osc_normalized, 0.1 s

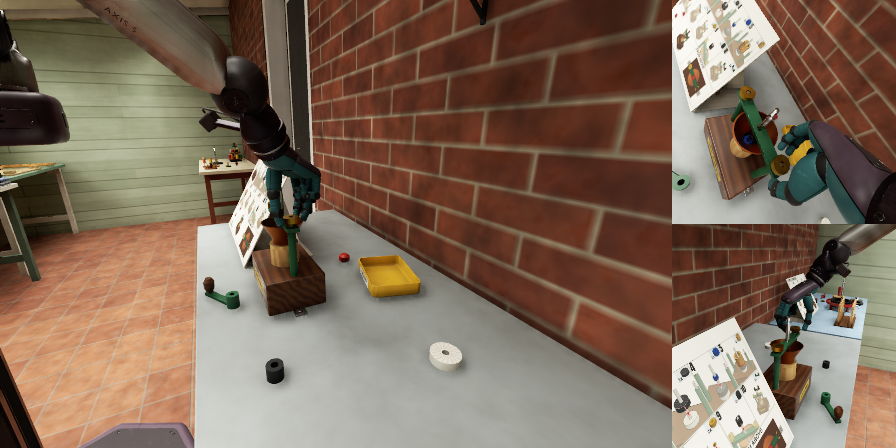R 412 -347 191, -2 0 -100, 97 26 -2, 43, tips 15 18 124, 24 76 125, 6 76 126, -10 40 66, -21 39 60. Base. Camera 93 -791 348, 67 68 -31, 71 -71 -2

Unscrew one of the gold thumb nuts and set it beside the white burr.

[0.001, 0.003, -0.002, 0.000, -0.003, -0.277, 0.10, 0.000, 0.000, 0.000, 0.000, 0.000, 0.000, 0.000, 0.000, 0.000, 0.000, 0.000, 0.000, 0.000, 0.000, 0.000, 0.000, 0.000, 0.000]
